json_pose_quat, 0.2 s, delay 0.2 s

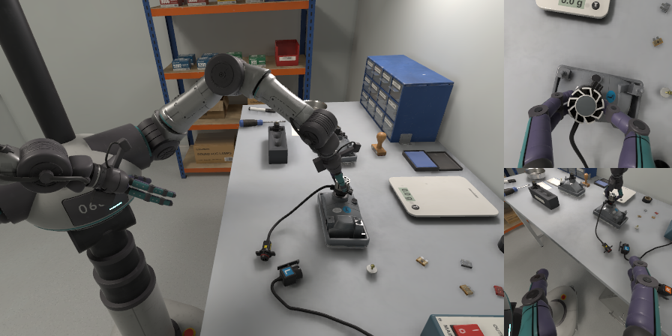R 226 81 223, 11 78 -61, 99 -3 13, 83, tips 0 -50 96, 8 49 97, -8 49 97. L 380 456 111, 22 35 -91, 78 -63 -5, 24, tips 0 17 94, 8 -19 97, -8 -19 96. Camera 659 -64 528, -64 55 -54, 68 73 -5
{"right": {"position": [0.226, 0.081, 0.223], "rotation": [0.261, -0.625, -0.644, -0.354], "gripper": 0.083, "thumb": [0.000, -0.050, 0.096], "index": [0.008, 0.049, 0.097], "middle": [-0.008, 0.049, 0.097]}, "left": {"position": [0.380, 0.456, 0.111], "rotation": [0.114, -0.884, -0.416, -0.179], "gripper": 0.024, "thumb": [0.000, 0.017, 0.094], "index": [0.008, -0.019, 0.097], "middle": [-0.008, -0.019, 0.096]}}

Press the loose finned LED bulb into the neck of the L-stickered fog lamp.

{"left": {"position": [0.381, 0.456, 0.104], "rotation": [0.114, -0.885, -0.416, -0.174], "gripper": 0.010, "thumb": [0.000, -0.017, 0.070], "index": [0.008, 0.013, 0.079], "middle": [-0.008, 0.013, 0.079]}}
